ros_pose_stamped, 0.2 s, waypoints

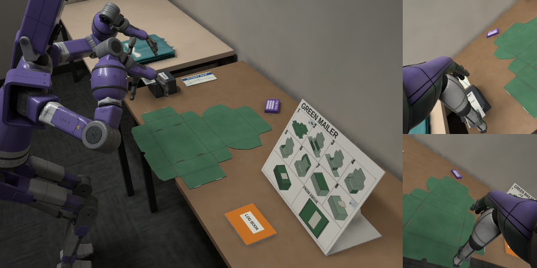R 470 -216 1049, 0 0 -100, 100 0 0, 96, tips 15 -12 123, 21 106 124, 4 106 125, -13 107 122. L 506 187 1024, 0 0 -100, -100 0 0, 96, tips 15 12 123, 21 -106 124, 4 -106 125, -13 -107 122. Base. Camera 346 -1604 1818, 18 80 -57, 96 -26 -7
right_pose: {position: {x: 0.4701, y: -0.2159, z: 1.0491}, orientation: {x: -0.707, y: -0.707, z: 0.002, w: 0.001}}
right_gripper: {position: 0.0960}
right_thumb: {thumb_x: 0.0149, thumb_y: -0.0119, thumb_z: 0.1231}
right_index: {index_x: 0.0211, index_y: 0.1056, index_z: 0.1242}
right_middle: {middle_x: 0.0039, middle_y: 0.1062, middle_z: 0.1253}
right_ring: {ring_x: -0.0126, ring_y: 0.1067, ring_z: 0.1216}
left_pose: {position: {x: 0.5057, y: 0.1870, z: 1.0238}, orientation: {x: 0.707, y: -0.707, z: -0.001, w: 0.001}}
left_gripper: {position: 0.0960}
left_thumb: {thumb_x: 0.0151, thumb_y: 0.0120, thumb_z: 0.1231}
left_index: {index_x: 0.0211, index_y: -0.1057, index_z: 0.1242}
left_middle: {middle_x: 0.0040, middle_y: -0.1062, middle_z: 0.1253}
left_ring: {ring_x: -0.0125, ring_y: -0.1069, ring_z: 0.1216}
base: {forward: 0.0000, left: 0.0000, turn_left: 0.000}

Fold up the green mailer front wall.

right_pose: {position: {x: 0.4703, y: -0.2157, z: 1.0491}, orientation: {x: -0.707, y: -0.707, z: 0.001, w: 0.001}}
left_pose: {position: {x: 0.5062, y: 0.1872, z: 1.0238}, orientation: {x: 0.707, y: -0.707, z: -0.001, w: 0.001}}
base: {forward: 0.0052, left: -0.0336, turn_left: 0.021}
